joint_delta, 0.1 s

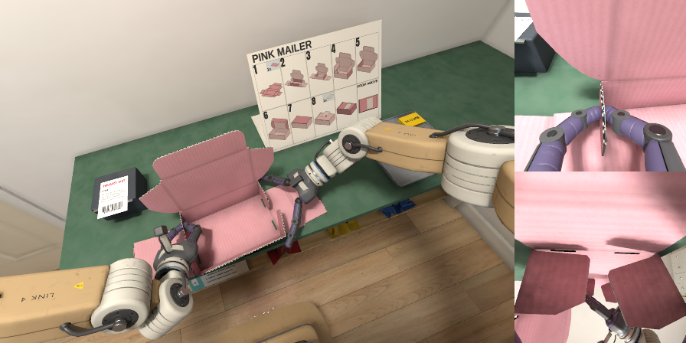R joints 61 26 -89 50 -45 43 -69, 431 -114 41, -7 83 -55, -100 -8 0, 126, tips 0 -101 127, 0 102 129. L joints 72 11 -122 99 -32 -78 -113, 457 104 54, 82 -4 -57, 0 -100 7, 0, tips 0 9 145, 0 -4 146. Torso joints 553. Base. Camera 179 -48 610, 55 -12 -83, -31 -95 -7

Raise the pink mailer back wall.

R508488487474501518498500t500513510i500486509 L501498498499501502501500t500475485i500537473
